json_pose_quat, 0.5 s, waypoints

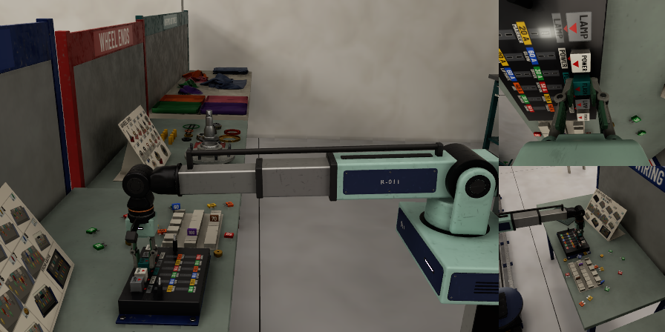R 832 -26 926, 0 -1 -100, 100 -1 0, 27. Base. Camera 556 1092 1578, 0 -95 -32, -100 -1 2
{"arm": {"position": [0.832, -0.026, 0.926], "rotation": [0.004, 0.709, 0.705, -0.004], "gripper": 0.027}, "base": [0.000, 0.000, 0.000]}

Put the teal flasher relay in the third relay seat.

{"arm": {"position": [0.832, -0.026, 0.921], "rotation": [0.000, 0.709, 0.705, -0.006], "gripper": 0.015}}
